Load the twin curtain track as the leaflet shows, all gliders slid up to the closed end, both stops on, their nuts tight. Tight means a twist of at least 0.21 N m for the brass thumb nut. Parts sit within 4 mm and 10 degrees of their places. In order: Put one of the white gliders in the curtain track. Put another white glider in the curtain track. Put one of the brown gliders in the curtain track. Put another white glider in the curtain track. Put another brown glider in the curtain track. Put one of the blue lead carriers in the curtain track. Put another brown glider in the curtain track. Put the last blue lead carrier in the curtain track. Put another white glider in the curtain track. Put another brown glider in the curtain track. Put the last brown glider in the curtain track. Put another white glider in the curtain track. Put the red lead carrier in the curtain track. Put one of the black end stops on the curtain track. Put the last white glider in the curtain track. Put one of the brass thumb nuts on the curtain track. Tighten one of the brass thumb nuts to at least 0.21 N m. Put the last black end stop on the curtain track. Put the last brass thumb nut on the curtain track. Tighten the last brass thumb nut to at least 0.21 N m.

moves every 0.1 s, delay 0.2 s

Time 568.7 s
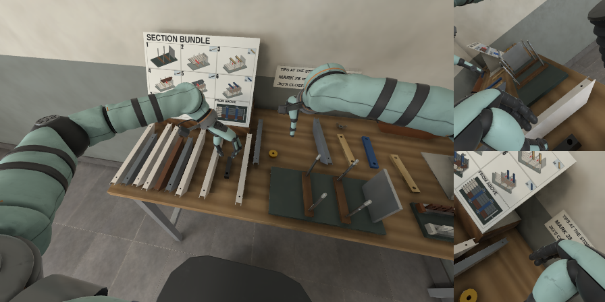C552 R546598352499600499502501600081t512489603i518588605m503590606e604545282 L499616336504598481402507517022t513478605i518443606m503443605e414567312 E512546

R491525497 L500510498
R494518497e494509504 L500506499
R497509498 L499503499e502500501
hold
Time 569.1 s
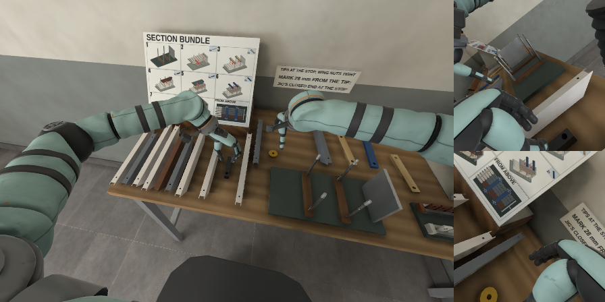C552 R541611351499600499502501600081t512489603i518588605m503590606e600554284 L499622336504598481402507517022t513478605i518443606m503443605e414571311 E512546

hold
hold
hold
hold
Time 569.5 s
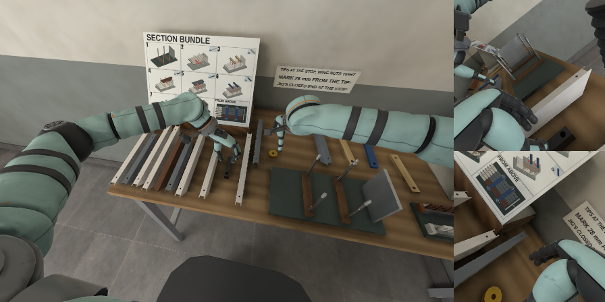C552 R541612352499600499502501600081t512489603i518588605m503590606e600554285 L499622336504598481402507517022t513478605i518443606m503443605e414570312 E512546

R501498499
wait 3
Ri499501500m500494500
Ri498501499m500474496
Ri496501499m501454479
Rm501456465
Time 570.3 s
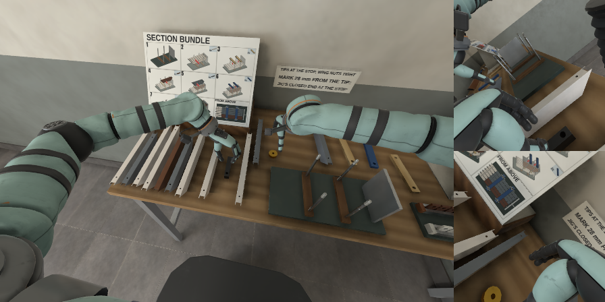C552 R541612352499600499502501600081t512489603i517588604m503586606e600554284 L499622336504598481402507517022t513478605i518443606m503443605e414570312 E512546

Ri497500500m501474463
Ri498500500m500491478
Rm501498493
Rm500500496
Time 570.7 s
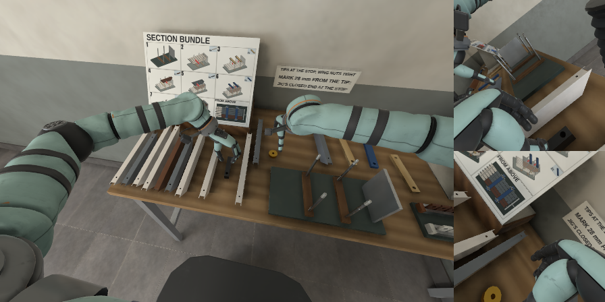C552 R541612352499600499502501600061t512489603i513589604m505537569e600554284 L499622336504598481402507517022t513478605i518443606m503443605e414570312 E512546

Rt500503501i500493502
R500501499t500508501i500487501 L501499499
R500503499t500511501i500485501 L501500499
R500504498t500512501i500489500 L500501499
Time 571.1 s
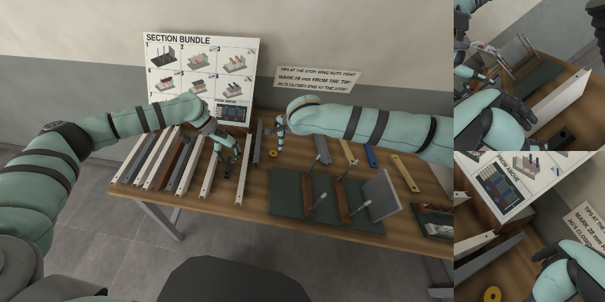C552 R541612352499600499502501600060t512490603i513587604m505537563e600554284 L499622336504598481402507517022t513478605i518443606m503443605e414570312 E512546

R500504498t500511500i500489500 L500501499
R500504499t500511500i500495500 L501501498
R501504499t500510500i500495500
R500504498t500502500i500497500 L500500499
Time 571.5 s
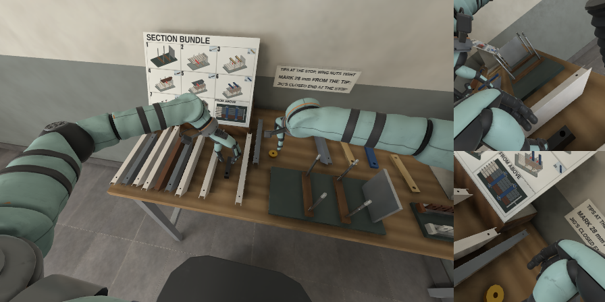C552 R541615351499600499502501600035t513505605i513569605m505537562e600556284 L499623336504598481402507517022t513478605i518443606m503443605e415571312 E512546

R500504498t500497500i500499500 L500501499
R500504499t500502500i500499500 L500501499
R500504499t500503500i500497500 L500501499
R501504498t500499500i500499500 L501501499
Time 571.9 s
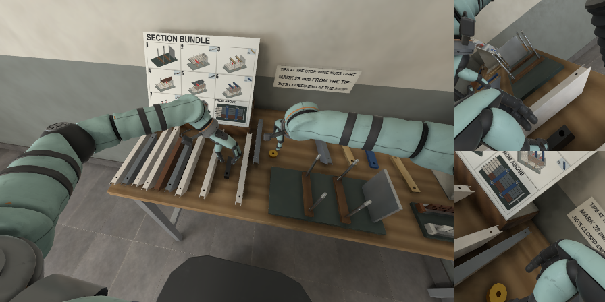C552 R541617351499600499502501600030t513509605i513566605m505537562e599557284 L499624336504598481402507517022t513478605i518443606m503443605e415572311 E512546

R501504498t500500499 L501501499
R500504499t500502500i500501500
R500504499 L500500499
R500504498 L500501499
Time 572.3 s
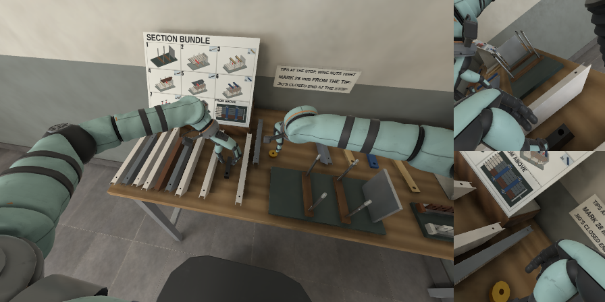C552 R541619351499600499502501600028t513510605i513565606m505537562e599558284 L499625336504598481402507517022t513478605i518443606m503443605e415572311 E512546

R500504498500501500500t500501500 L500501498
R500505499 L500500498
R500505499 L500500499
R500504498 L501501499
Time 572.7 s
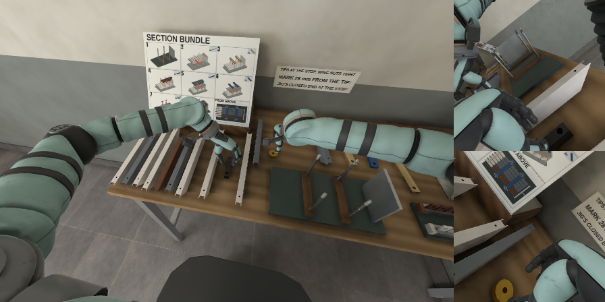C552 R541622351499600499503501600026t513513605i513565605m505537562e599560284 L499626336504598481402507517022t513478605i518443606m503443605e415573311 E512546

R500503498 L501501499
R500504499 L500501499
R500504499 L500501499
R500504499 L500502498
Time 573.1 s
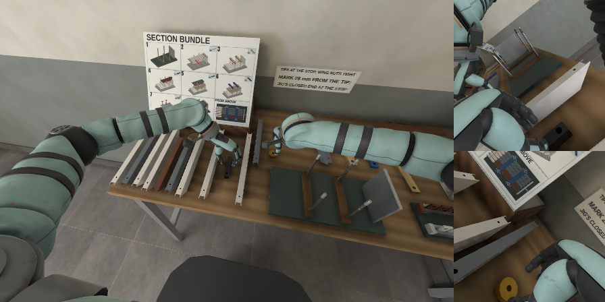C552 R541625351499600499503501600026t513513605i513565605m505537562e598562284 L499627336504598481402507517022t513478605i518443606m503443605e416573311 E512546

R501504499 L500502498
R500504499 L500502499
R500504498 L500503499
R500504498 L500503499
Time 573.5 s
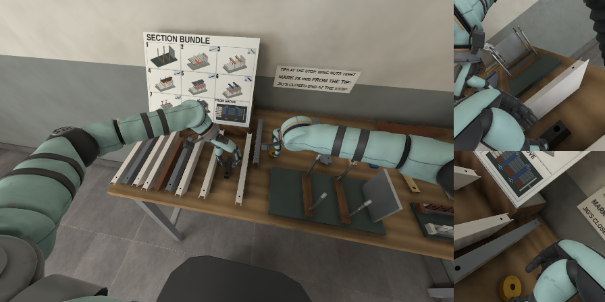C552 R541627351499600499503501600026t513513605i513565605m505537562e598564284 L499629336504598481402507517022t513478605i518443606m503443605e416574311 E512546

R500504499 L501503499
R500504499 L501503499
R500504499 L500503499
R500505499 L500503499
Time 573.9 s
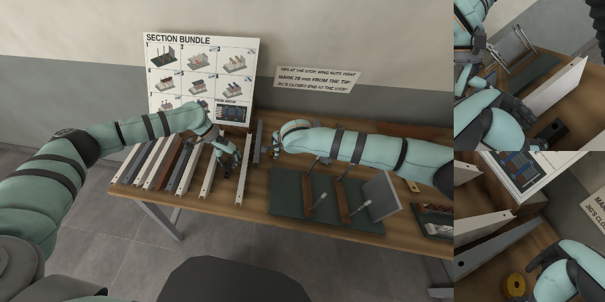C552 R541630351499600499503501600026t513513605i513565605m505537562e598565284 L499631336504598481402507517022t513478605i518443606m503443605e416575311 E512546

R500505499 L500503499
R500504499 L500503499
R500503499 L500503499
R500502499 L500502499
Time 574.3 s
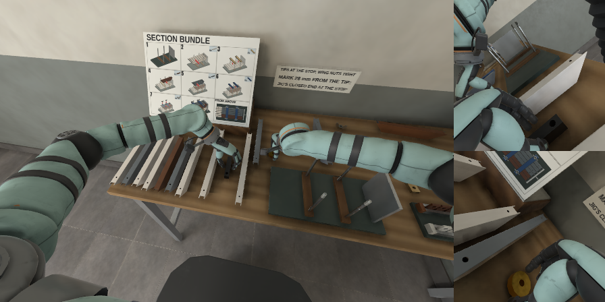C552 R541633351499600499503501600026t513513605i513565605m505537562e597567284 L499633336504598481402507517022t513478605i518443606m503443605e417577310 E512546

hold
hold
hold
R500497499 L499499499
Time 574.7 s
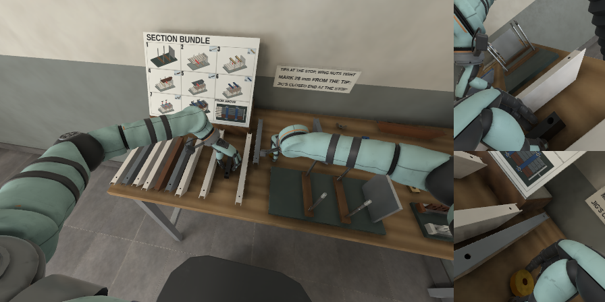C552 R541634351499600499503501600026t513513605i513565605m505537562e597567284 L499634336504598481402507517022t513478605i518443606m503443605e417577310 E512546

R499497499t500503500i500497500 L498499499t500496500i500504500m500503500
Rt500505500i500495500 Lt500494500i500506500m500505500
Rt500505500i500495500 Lt500494500i500506500m500506500
Rt500505500i500495500 Lt500498499i500502499m500501499
Rt500505500i500494500 Lt500494498i500504498m500501499
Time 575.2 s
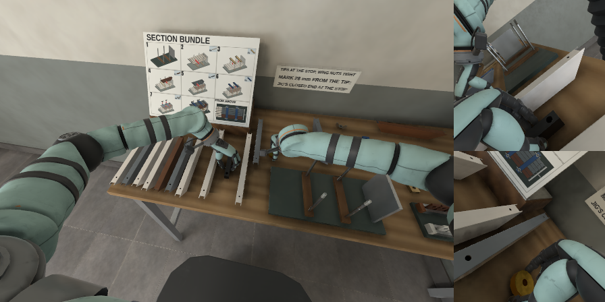C552 R541633351499600499503501600022t513515605i513563606m505537562e597567284 L499634336504598481402507517017t513476605i518446606m503446606e417577310 E512546

Rt500505500i500499500 Lt500490497i500506498m500502499
Rt500503499i500496499 Lt501489497i500507498m500503499
Rt500507498i500492498m500500498
Rt500510497i501487497m500500497 Lm500504499
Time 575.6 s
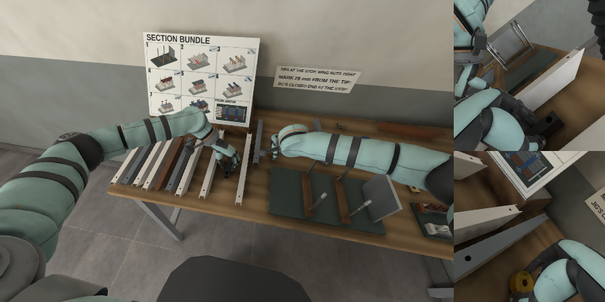C552 R541633351499600499503501600017t513519605i513560606m505537562e597567284 L499634336504598481402507517013t513473604i518448605m503447605e417577310 E512546

Ri501489497 L500498499
Rt500508498i501492498m500500497
Rt500505499i500495499
Rm500500497
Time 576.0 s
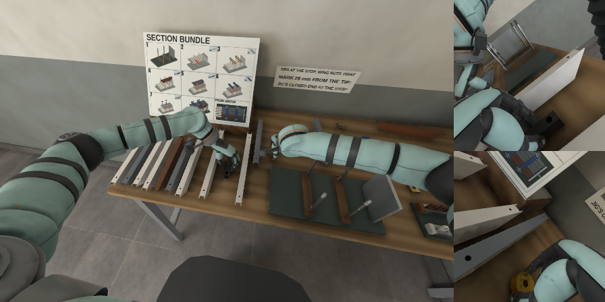C552 R541633351499600499503501600015t513520604i513558605m505537560e597567284 L499634336504598481402507517012t513473604i518449605m503448605e417577310 E512546

hold
Ri501495499
hold
hold
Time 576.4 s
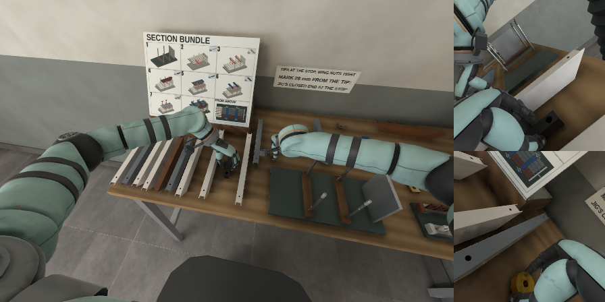C552 R541633351499600499503501600016t513519604i512559605m505537557e597567284 L499634336504598481402507517012t513473604i518449605m503448605e417577310 E512546

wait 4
Rt501506499i501494499
hold
Ri501493499m500500499
hold
hold
R500496499 L500496498
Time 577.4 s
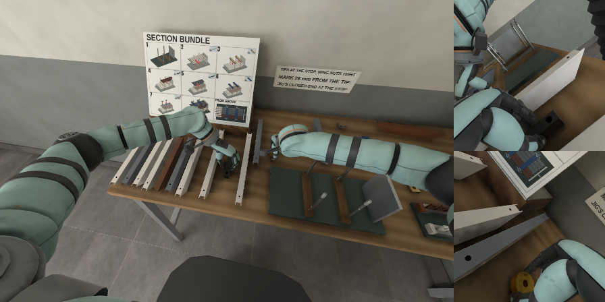C552 R541633351499600499503501600016t513519604i513559605m505537556e597567284 L499634336504598481402507517012t513473604i518449605m503448605e417577310 E512546

R500493498 L500493498
R500490498 L500489499
R500488499 L500487499
R501486499 L500486499
